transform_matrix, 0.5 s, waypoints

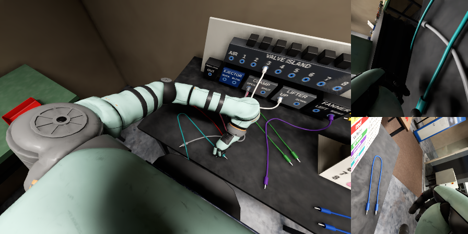R 356 -352 264, -30 17 -94, -50 -87 0, 12, tips 15 22 90, 14 57 92, 5 37 62. L 284 -62 24, -16 -34 -93, 91 -41 0, 15, tips 14 -20 91, 14 -59 92, 6 -36 62. Base. Head 30 56. Camera 101 34 536, 41 28 -87, 50 -87 -5
right matrix: 0.814 -0.498 -0.297 0.356 -0.468 -0.867 0.170 -0.352 -0.342 0.000 -0.940 0.264; gripper: 0.012; thumb: 0.015 0.022 0.090; index: 0.014 0.057 0.092; middle: 0.005 0.037 0.062
left matrix: 0.382 0.911 -0.156 0.284 0.846 -0.413 -0.339 -0.062 -0.373 -0.002 -0.928 0.024; gripper: 0.015; thumb: 0.014 -0.020 0.091; index: 0.014 -0.059 0.092; middle: 0.006 -0.036 0.062
base: 0.000 0.000 0.000
head: 0.522 0.977

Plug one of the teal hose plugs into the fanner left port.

right matrix: 0.814 -0.498 -0.297 0.356 -0.469 -0.867 0.169 -0.352 -0.342 0.001 -0.940 0.264; thumb: 0.014 0.022 0.091; index: 0.014 0.058 0.091
left matrix: 0.340 0.930 -0.139 0.283 0.862 -0.367 -0.351 -0.065 -0.377 -0.001 -0.926 0.002
